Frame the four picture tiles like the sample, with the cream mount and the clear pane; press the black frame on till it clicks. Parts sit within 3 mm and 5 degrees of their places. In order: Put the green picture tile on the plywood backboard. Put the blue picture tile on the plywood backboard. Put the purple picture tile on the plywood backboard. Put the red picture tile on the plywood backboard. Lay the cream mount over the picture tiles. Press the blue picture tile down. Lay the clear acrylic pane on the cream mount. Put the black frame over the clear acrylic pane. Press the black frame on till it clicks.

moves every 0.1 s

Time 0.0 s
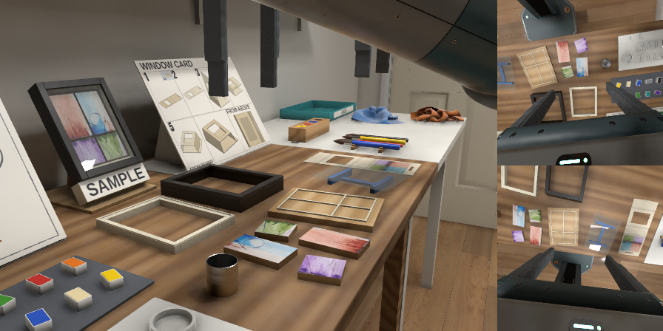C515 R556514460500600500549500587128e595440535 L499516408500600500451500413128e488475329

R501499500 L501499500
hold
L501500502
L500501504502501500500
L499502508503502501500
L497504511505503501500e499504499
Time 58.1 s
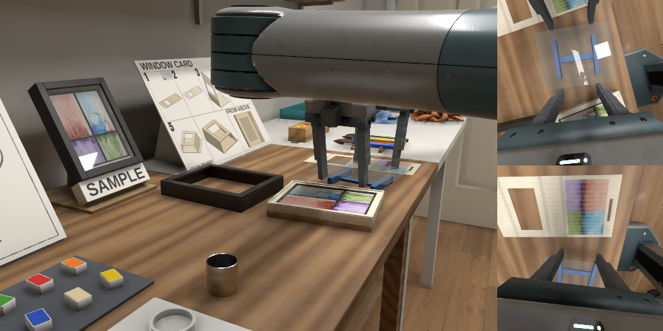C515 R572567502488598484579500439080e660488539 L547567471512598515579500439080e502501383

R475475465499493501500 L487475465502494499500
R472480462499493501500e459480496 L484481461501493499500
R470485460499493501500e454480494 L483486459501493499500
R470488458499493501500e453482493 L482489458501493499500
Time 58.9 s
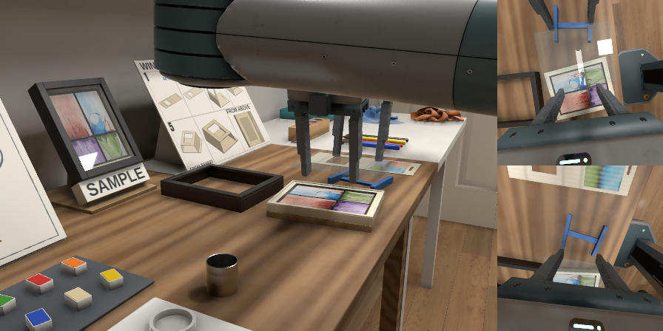C515 R555559480491598483587500451080e633477535 L536559445510598518587500451080e491496357

R469501456498493501500 L482500457500493499500
R470504458499493501500 L483505458501493499500
R474511463499493501500 L486512465501494500500
R480518471 L490519473501495500500
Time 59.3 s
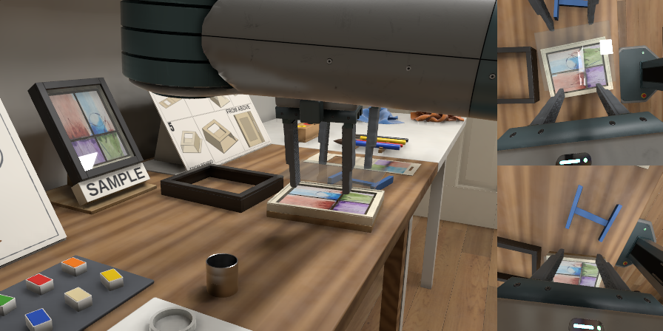C515 R548560470492598482590499457080e618475530 L530560434509598518590500457080e488497343

R487519481 L495519485
R493515489498498502500 L499515493501498499500
R497508494 L502509499
hold
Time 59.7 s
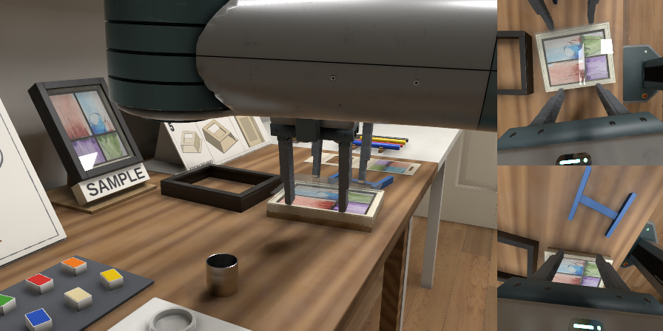C515 R544566465493598482592500461080e612478529 L528566428508598519592500461080e487501338

R499500496499500501500
hold
L502498502
hold
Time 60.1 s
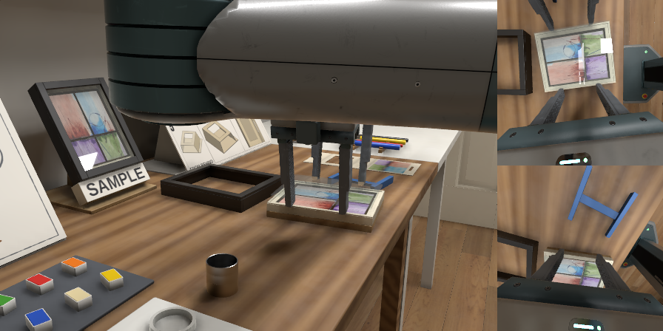C515 R544566464493598482592500461080e612478529 L528566428508598519592500461080e487501338

R499499497 L502498502
R499502497 L502501502
R499504497 L501504501
R500504498 L501504500
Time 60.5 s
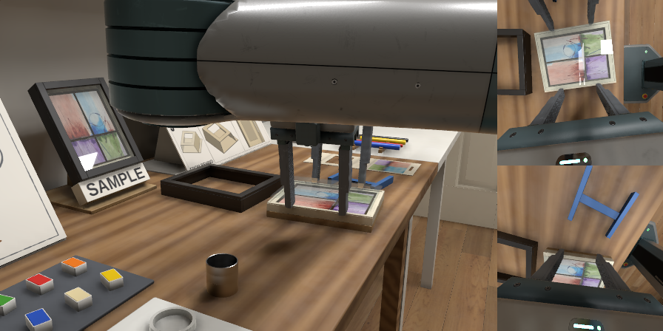C515 R544567464493598482592500461080e612478529 L528567428508598519592500461080e487502338

hold
R500500499 L501500499
hold
R501499500
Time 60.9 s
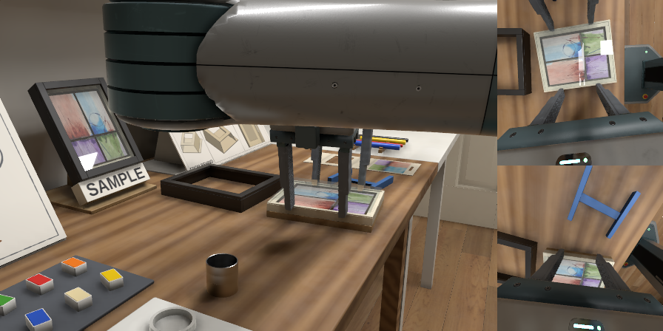C515 R544568464492598481592500461080e612479529 L528568428508598519592500461080e487502337

L500499499
hold
R501499500
hold
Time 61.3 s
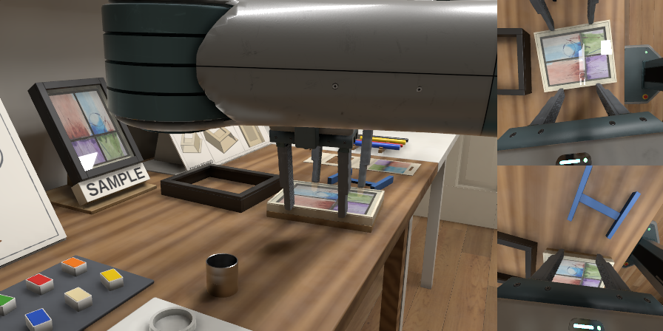C515 R544568465492598481592500461080e613479529 L527568428508598519592500461080e487503337

L501499499
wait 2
R503489505500500500460 L499490494
R502478511501497500460e510490501 L497480488499500501500
R490470516502486500465e499489496 L497471477497500502500
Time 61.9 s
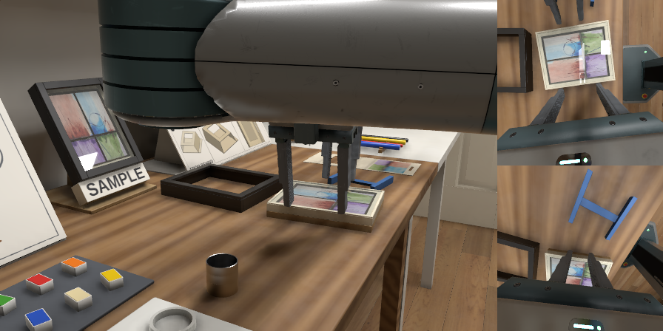C515 R544565467492598481592500462033e614478530 L527565426508598519592500461080e487501336

R475469518504473499500e481490489 L499469467495500503500
R459474520506461499500e462496482 L501474455492500503500
R448480523507455499500e452501477 L501481445491500504500
R443485524507453500500e448505474 L502487438490500504500
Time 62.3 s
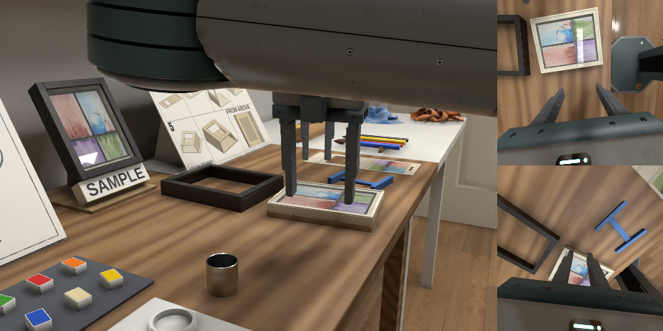C515 R531557474500599485600500501034e607476525 L527557412504599512592501461080e488494329

R441489525507452501500e448508472 L503490437490500504500
R440491526507452502500e450509471 L504492442490500504500
R439495527507452503500 L504493451491501503500
R438499527507452504500 L503495467
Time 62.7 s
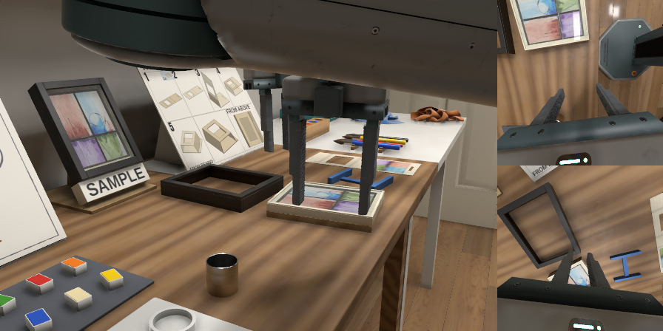C515 R512554482504600493586500550034e591478517 L528554395500600502592501460080e489489319

R440504526507453505500
R450512522506460505500
R463519516505469505500
R479519510503480504500
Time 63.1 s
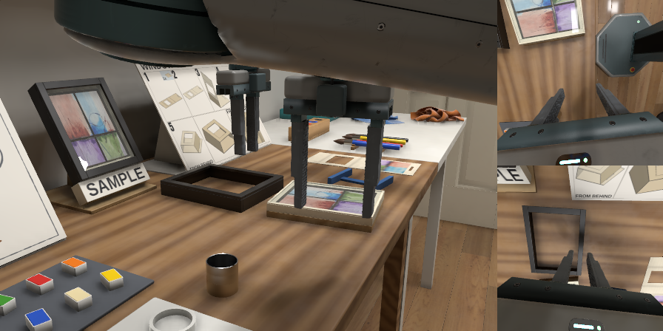C515 R497558488502600499558500581034e579484508 L528554392500600501592500460080e489489317

R490516506
hold
hold
R501501500
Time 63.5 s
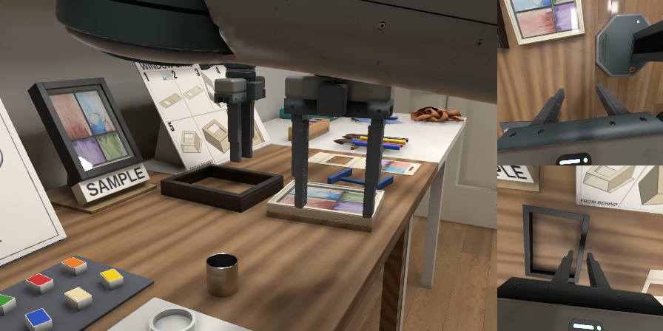C515 R495561489500600500553500585034e578487508 L528554392500600500592500460080e489489317

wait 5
R502499500
hold
hold
hold
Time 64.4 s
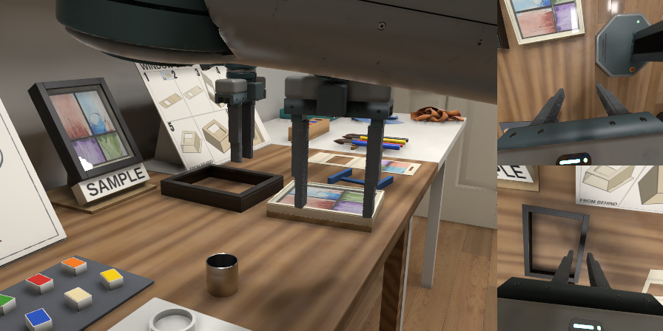C515 R495561489500600500553500585034e578487508 L528554392500600500592500460080e489489317

R502508500
R503516500500501500500
R503521500
R502519500 L501499501
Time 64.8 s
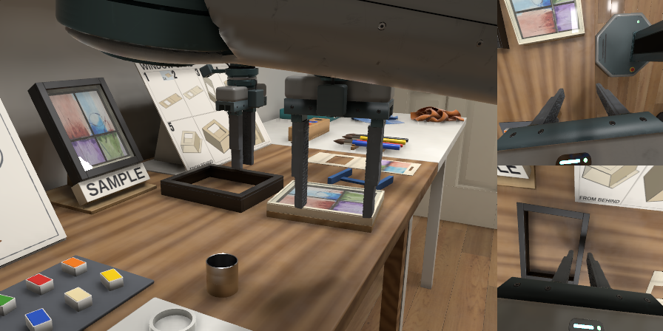C515 R496566489500600500554500584034e578489509 L528554392500600500592500460080e489489317

R501512500
R501506500
hold
hold
hold
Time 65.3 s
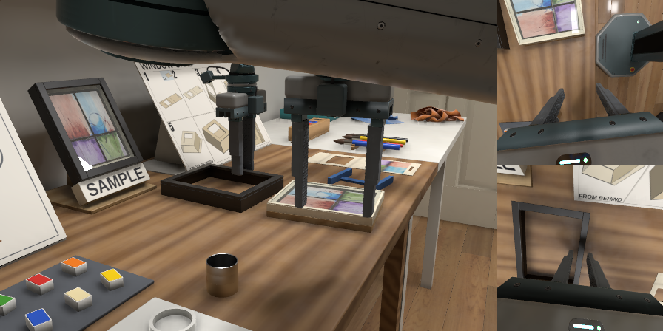C515 R496568489500600500554500584034e578490509 L528554392500600500592500460080e489489317

R501499500500500500466
hold
hold
hold
R503491499
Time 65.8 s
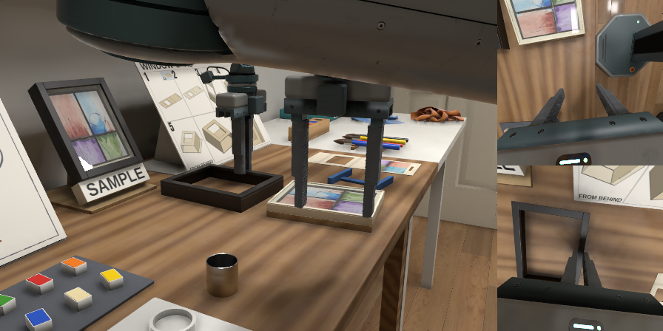C515 R496568489500600500554500584014e578490509 L528554392500600500592500460080e489489317

R506478497500499500500e503486499
R515465492501498500500
R529459484501496500500
R543460476501495500500
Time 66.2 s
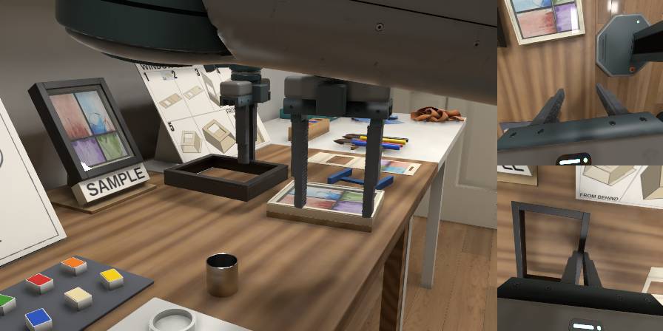C515 R499561487500600501552499585014e581484510 L528554392500600500592500460080e489489317

R553466470500494500500
R558473467500494500500
R561480465500494499500e531480516
R563486464500494499500e529482514
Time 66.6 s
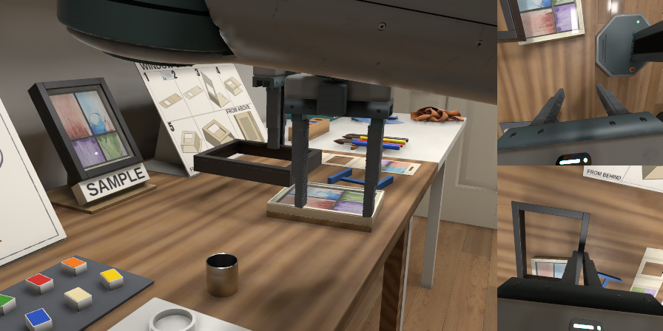C515 R516551478499600502547499588014e591476516 L528554392500600500592500460080e489489317

R564491464500494499500
R558500467500494499500
R547511474500495500500
R532518482
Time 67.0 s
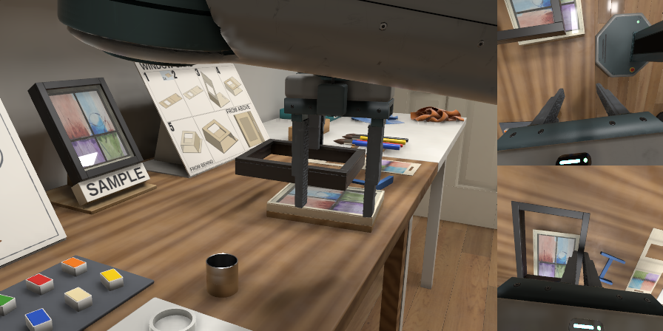C515 R534550468499600503541498591014e599473520 L528554392500600500592500460080e489489317

R518518490
R509513495
hold
hold
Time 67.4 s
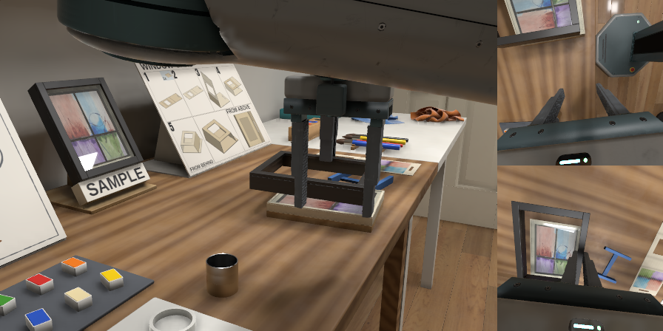C515 R538555466499600503540498592014e600475521 L528554392500600500592500460080e489489317

hold
R501499499
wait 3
R508501496
R514504492
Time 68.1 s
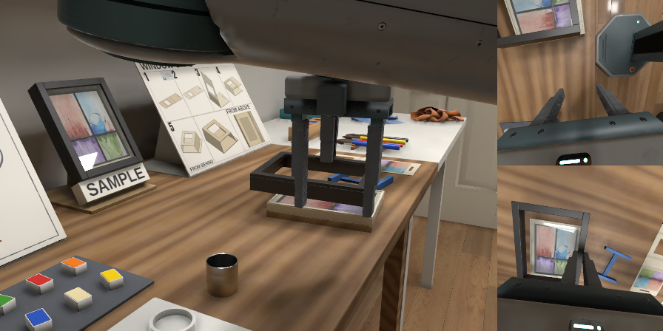C515 R538556465499600503540498592014e600475521 L528554392500600500592500460080e489489317

R517507491e502500501
R515509492
R510508495
R505507497
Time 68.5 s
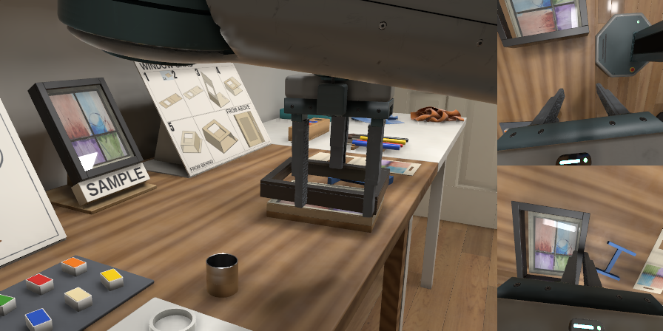C515 R543558463499600503540498592014e601475522 L528554392500600500592500460080e489489317

R503506499
R501505500
hold
hold
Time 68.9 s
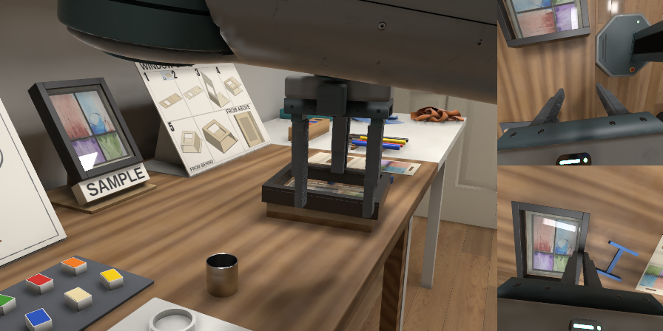C515 R543560463499600503540498592014e600476522 L528554392500600500592500460080e489489317

R501500501
R500499502
R500501502499500500500
R500502501498500499500
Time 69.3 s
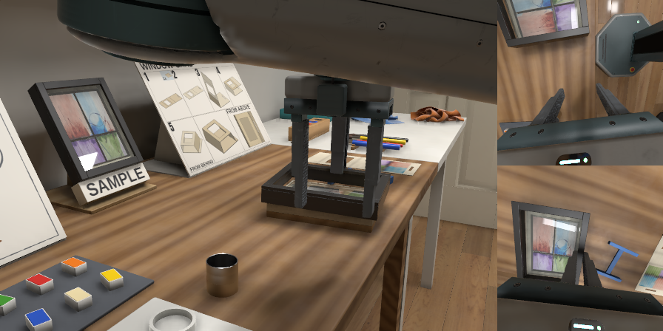C515 R543561463499600503540498592014e601477522 L528554392500600500592500460080e489489317

R501505500
R501506499498500499500
hold
R501502499
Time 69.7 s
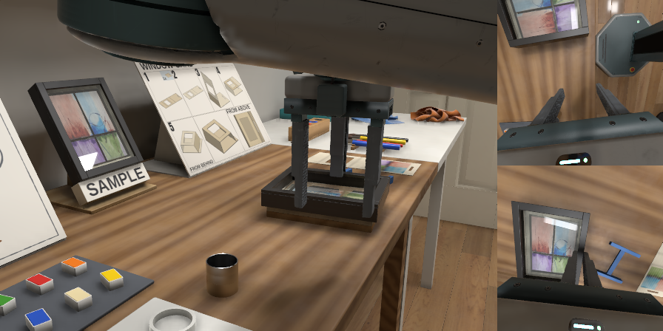C515 R543563463500600501540499592014e600479523 L528554392500600500592500460080e489489317

hold
hold
hold
R501503500
R501506500
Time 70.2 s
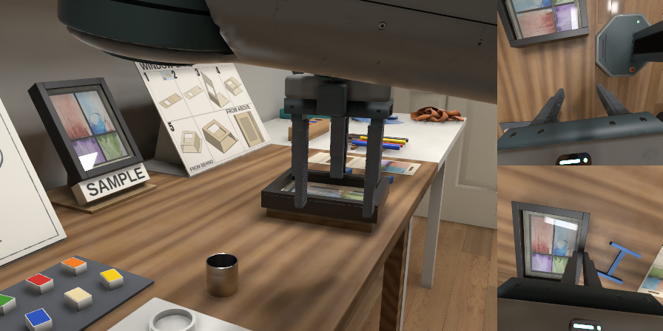C515 R543563463500600501540499592014e600479523 L528554392500600500592500460080e489489317

R501510500
R501510499
R501508499
hold
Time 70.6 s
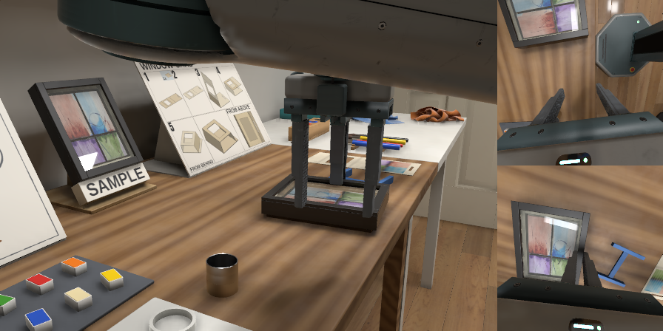C515 R543567463500600500540499592014e600481523 L528554392500600500592500460080e489489317

hold
hold
hold
R501499500500500500540
R501498500500500500540
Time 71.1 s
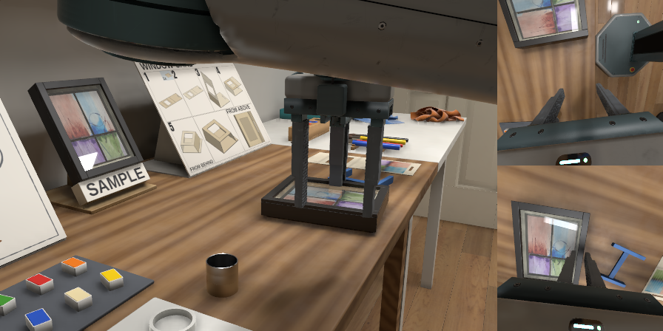C515 R543567463500600501540499592038e600481523 L528554392500600500592500460080e489489317

R501498500500500500540
R501499500500500500540
R501499500500500500540
R501499500500500500536
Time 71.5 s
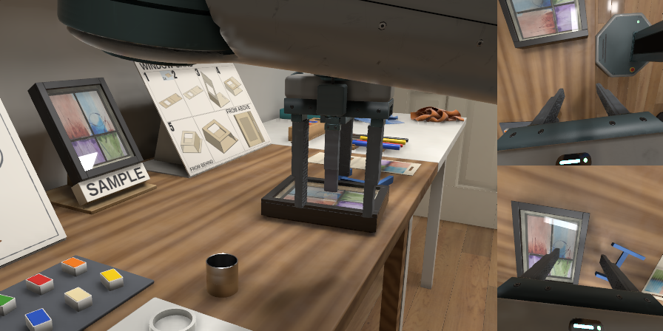C515 R543567463500600501540499592116e600481523 L528554392500600500592500460080e489489317

hold
hold
R499496496
R497491491
R492489479
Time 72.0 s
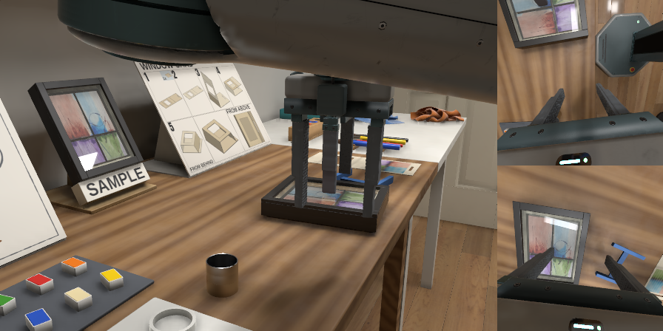C515 R543566463500600500540499592128e599481523 L528554392500600500592500460080e489489317

R486490466e471492479 L501499499
R482495457e463493473
R481499456e463496472
R486504465499499500500e471501478
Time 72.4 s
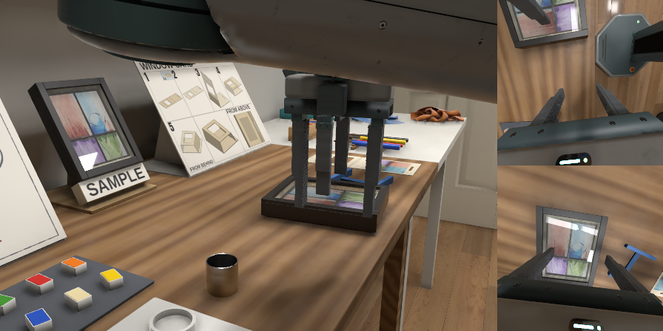C515 R538564451501600501540499592128e590478515 L528554392500600500592500460080e489489317

R492509479
R497512491
R500515497
R501513499
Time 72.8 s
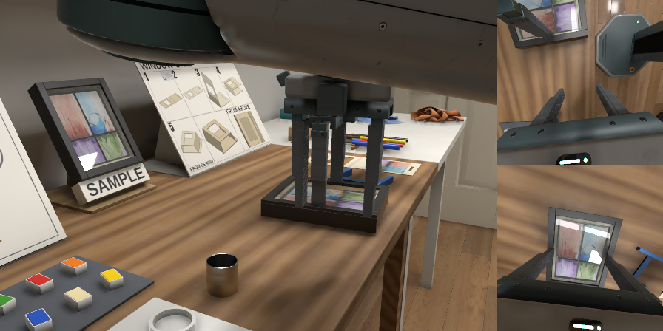C515 R536566446500600500539500592128e585479512 L528554392500600500592500460080e489489317

R501513499500500500500
R502511499
R502506499
R502501499
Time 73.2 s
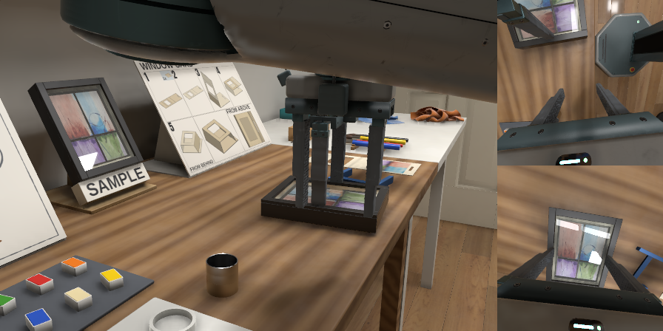C515 R536566446500600500539500592128e585479512 L528554392500600500592500460080e489489317

R502495499
R502493499
R501492499
hold
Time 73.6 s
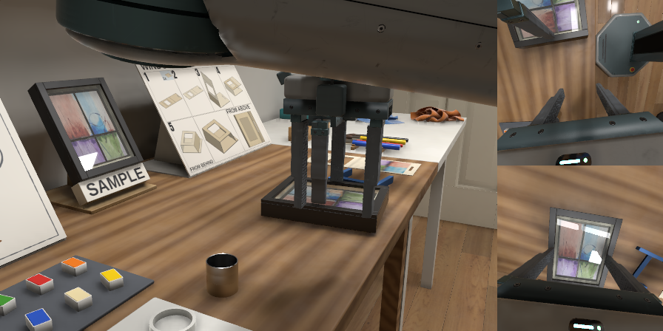C515 R536565446500600500539500592128e585479512 L528554392500600500592500460080e489489317

hold
hold
hold
R506499512500500500460
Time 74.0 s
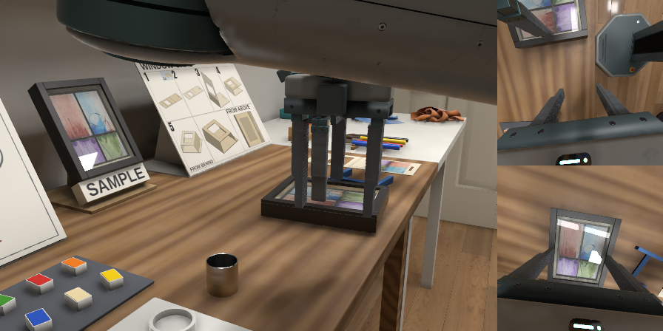C515 R536564446500600500539500592123e585478512 L528554392500600500592500460080e489489317

R512499524500500500460
R517499536500501500460e531503525
R519499541500501500460e536502527
R518500538500501500467
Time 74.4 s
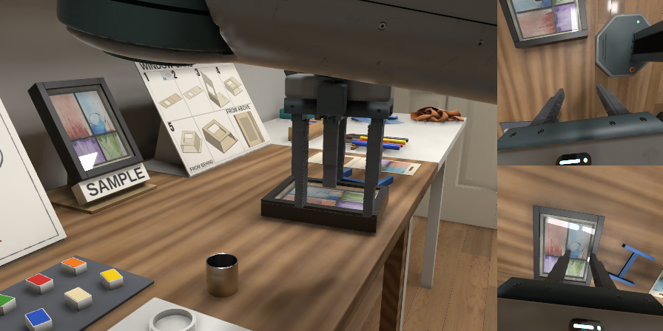C515 R540564457500600500540500592035e593479518 L528554392500600500592500460080e489489317

R515502531
R510506520
R506509511
R503509504
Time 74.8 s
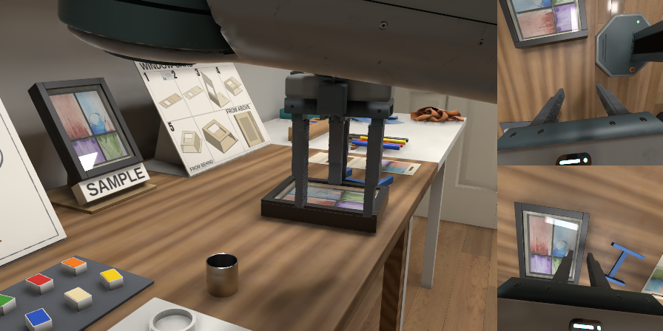C515 R543566463500600500540500592034e600481523 L528554392500600500592500460080e489489317

hold
hold
hold
hold
R501499499500500501466
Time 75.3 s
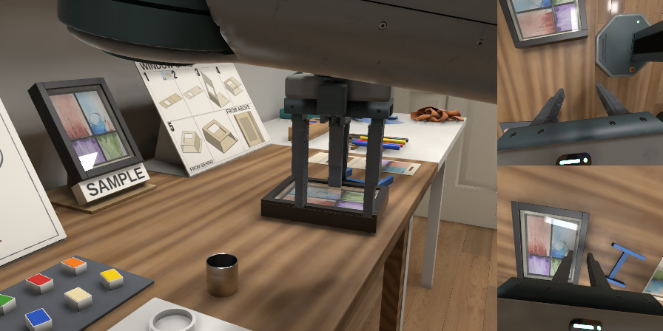C515 R543567463500600500540500592034e600482524 L528554392500600500592500460080e489489317

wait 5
R501498500
R501497500
R500495500
R500493500
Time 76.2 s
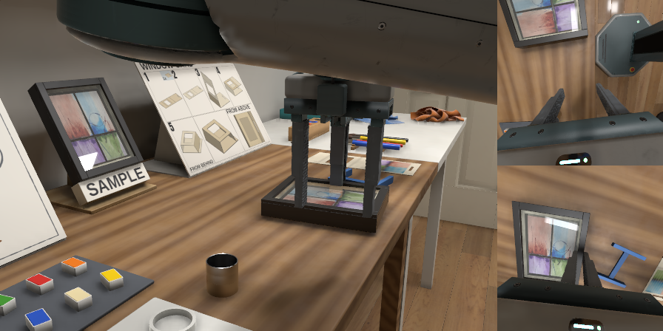C515 R543567463500600500540500592014e600481524 L528554392500600500592500460080e489489317

R500493500
R501494499500500500500
hold
hold
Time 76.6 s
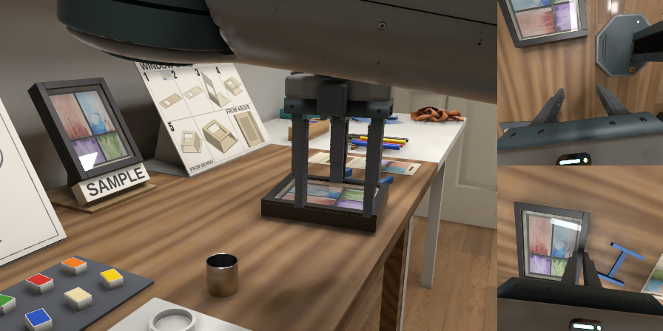C515 R543566463500600500540500592014e600481523 L528554392500600500592500460080e489489317

hold
hold
R501500500
R501502500
R501503500
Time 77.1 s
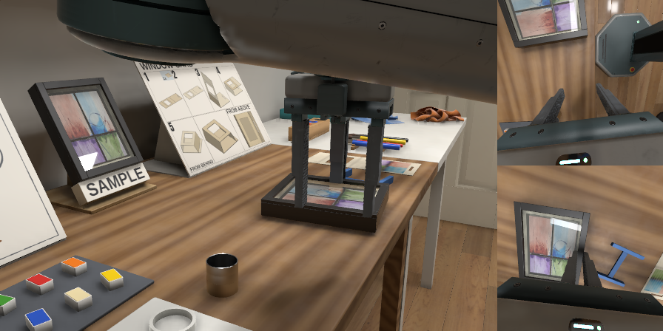C515 R543566463500600500540500592014e600481524 L528554392500600500592500460080e489489317

R501504499
hold
hold
hold
